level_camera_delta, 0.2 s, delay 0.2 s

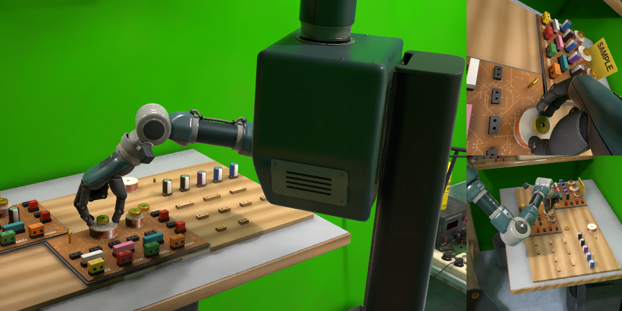R -239 645 1290, 1 100 1, -99 1 -16, 35, tips 15 22 125, 24 72 126, 6 72 126, -10 41 63, -22 40 56. Base. Camera 705, 2 36 93, 100 -4 0

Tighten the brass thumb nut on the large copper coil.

R499500501499403500499t500500500i500499500m500501500r500500503l501500502 B500500500
